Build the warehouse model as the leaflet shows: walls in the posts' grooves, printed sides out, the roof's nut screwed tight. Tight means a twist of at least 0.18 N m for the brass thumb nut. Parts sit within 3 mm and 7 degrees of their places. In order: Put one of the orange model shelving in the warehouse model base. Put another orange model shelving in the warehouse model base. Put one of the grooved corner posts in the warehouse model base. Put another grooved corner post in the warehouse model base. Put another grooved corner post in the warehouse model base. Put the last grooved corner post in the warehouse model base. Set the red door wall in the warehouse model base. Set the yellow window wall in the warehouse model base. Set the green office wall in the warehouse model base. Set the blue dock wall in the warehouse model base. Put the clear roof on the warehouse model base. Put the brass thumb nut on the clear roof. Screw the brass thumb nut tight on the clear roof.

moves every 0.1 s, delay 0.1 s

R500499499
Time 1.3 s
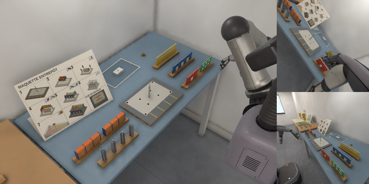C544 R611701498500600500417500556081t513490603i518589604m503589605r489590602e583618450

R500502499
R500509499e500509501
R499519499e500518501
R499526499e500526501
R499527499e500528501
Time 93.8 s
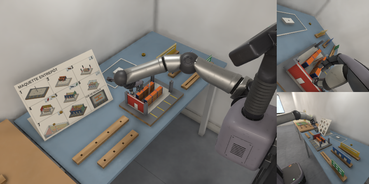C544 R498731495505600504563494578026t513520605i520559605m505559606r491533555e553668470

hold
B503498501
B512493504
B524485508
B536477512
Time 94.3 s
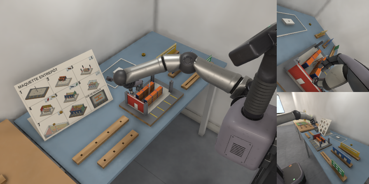C544 R497731496504600504562494578026t513520605i520559605m505559606r491533555e552668472

B545471516
B551468518
B552468518
B550470517
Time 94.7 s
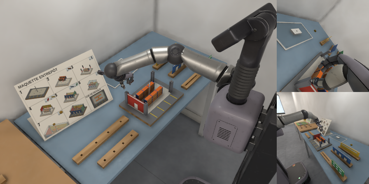C544 R483731511504600504559494581026t513520605i520559605m505559606r491533555e540668488

B543474515
B533479512
B521487508
hold
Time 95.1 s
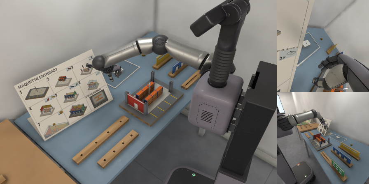C544 R468732525505600504555494583026t513520605i520559605m505559606r491533555e526668505

hold
hold
hold
hold
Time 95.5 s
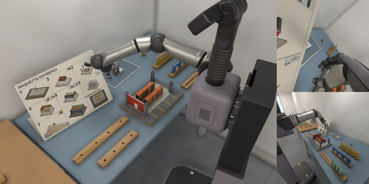C544 R467731525504600504555494583026t513520605i520559605m505559606r491533555e525668506

hold
hold
R503499500500499500500
R511499509500495500500
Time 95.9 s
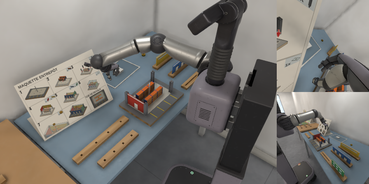C544 R467731526504600504555494583026t513520605i520559605m505559606r491533555e524668506

R521500520499490500500
R534501533499483500500
R543503542498478500500e548474549
R550503547498475500500e558476551
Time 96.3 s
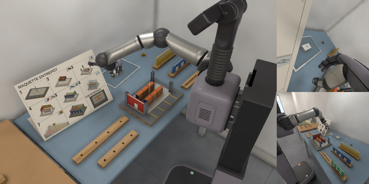C544 R474732533504600504544495590026t513520605i520559605m505559606r491533555e534660518

R552502548498474500500e563482548
R553500548498474500500e569486543
R552500549498474500500e573492538
R552500550498473500500e576499533
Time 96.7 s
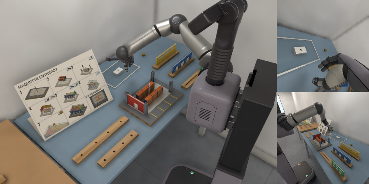C544 R488733548503600503519497598026t513520605i520559605m505559606r491533555e550656530

R551501550499473500500e578506527
R551503549499473500500e579514521
R550504549499474500500e579523515
R550504549499474500500
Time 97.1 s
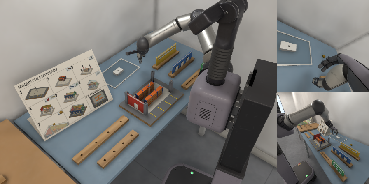C544 R505733565502600502488499599026t513520605i520559605m505559606r491533555e576656540

R551502550499474500500
R551501550499474500500
R550501549499473501500
R550503548499473501500e549566487
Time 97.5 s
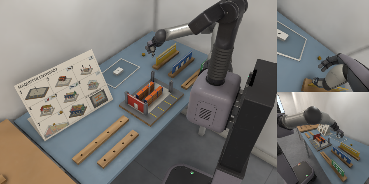C544 R522734582501600500459500591026t513520605i520559605m505559606r491533555e602668541

R549505547500473501500
R546507544500476500500
R539508538501479500500
R527511527501485500500
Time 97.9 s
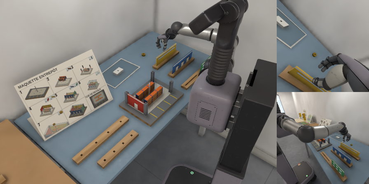C544 R539735598500600499434501575026t513520605i520559605m505559606r491533555e615687537

R516514516
R507511507
hold
hold
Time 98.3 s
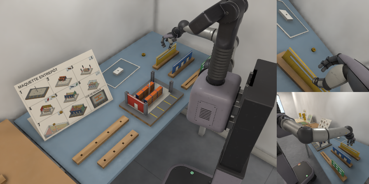C544 R546740605500600499425500566026t513520605i520559605m505559606r491533555e615687537

R500500498
hold
hold
R500499499500499500500
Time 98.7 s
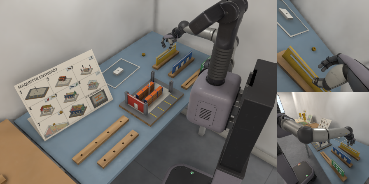C544 R546740605500600500425500566026t513520605i520559605m505559606r491533555e615687537

hold
hold
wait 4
R498499498
hold
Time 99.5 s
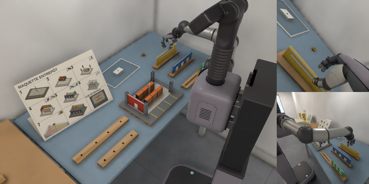C544 R546740605500600500424500565026t513520605i520559605m505559606r491533555e615687537

hold
hold
hold
R500508499t500506500i500495500m500494500
R500515498
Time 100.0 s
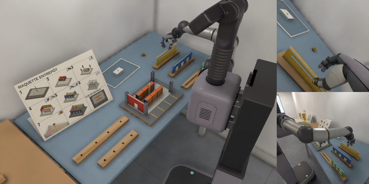C544 R546740605500600500424500565026t513520605i520559605m505559606r491533555e615686537

R501519498t500506500i500495500m500494500
R501516499t500505500i500495500m500494500
R501511499t500505500i500495500m500494500
R500506499t500505500i500495500m500494500
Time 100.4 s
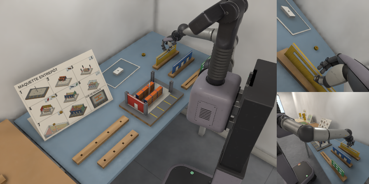C544 R546745605500600499424500565012t513527605i520552605m505551606r491533555e614685538

Rt500506500i500495500m500494500
Rt500506500i500495500m500494500
R500500498t500501499i500494500m500499499
Rt500505498i499499499m500497498
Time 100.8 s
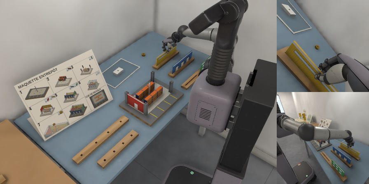C544 R546747605500600500424500565001t513532606i520546606m505545607r491533555e613684538

Rt501509497i499498498m500496497r500501498
Ri499499498r500500497
hold
Rt501507498r500500498
